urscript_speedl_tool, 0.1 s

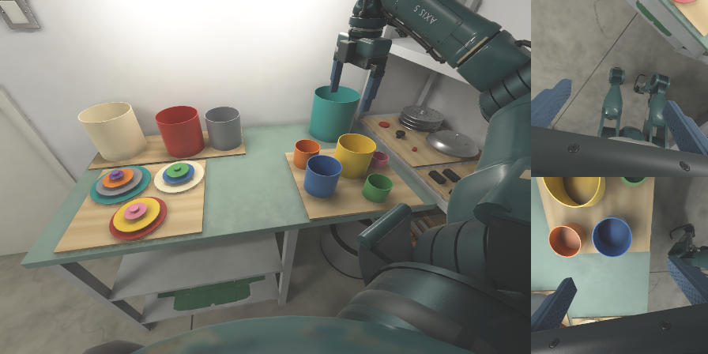R 197 198 507, 0 100 0, 34 0 -94, 110. L -347 146 95, 0 100 0, 82 0 57, 110. Base. Head -35 42. Camera 529, 0 67 74, 100 0 0

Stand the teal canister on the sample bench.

speedl(in_tool([0.000, 0.000, 0.000, 0.00, 0.00, 0.00]), a=5) # right
rq_move(0) # right
speedl(in_tool([0.000, 0.000, 0.000, 0.00, 0.00, 0.00]), a=5) # left
rq_move(0) # left
set_base([0.053, -0.160, 0.22])
set_head([0.00, 0.00])
